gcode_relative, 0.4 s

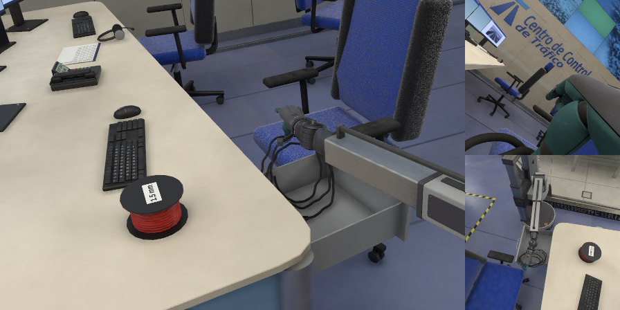R 235 -987 769, -2 -70 -71, -3 -71 70, 64, tips 15 -10 122, 15 103 119, 6 36 87, -9 32 78, -18 32 70. Camera 774 372 1555, -21 -83 -52, -95 31 -9

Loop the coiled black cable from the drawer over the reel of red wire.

G91 G1 X-3.1 Y18.7 Z-7.5 A3.4 B-0.1 C0.0 S62.5
